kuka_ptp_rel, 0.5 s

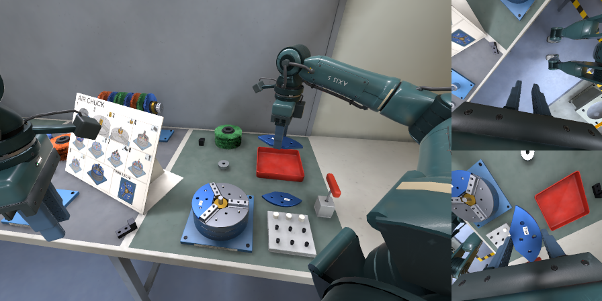R joints 102 81 -90 95 -87 102 -14, 407 -480 212, -1 0 -100, 47 -88 0, 57. L joints 123 19 -106 101 -60 81 -31, 399 30 259, 0 0 -100, -96 27 0, 22. Torso joints 421. Base. Head -37 34. Camera 100 -53 517, 66 -50 -57, -60 -80 0

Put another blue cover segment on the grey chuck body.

R: PTP_REL {A1 -6.17, A2 -10.15, A3 -3.52, A4 9.63, A5 -0.99, A6 -10.46, A7 28.50}
R: GRIP(47.5)
SET_base({forward -0.3, left 0.2, turn_left -0.01})
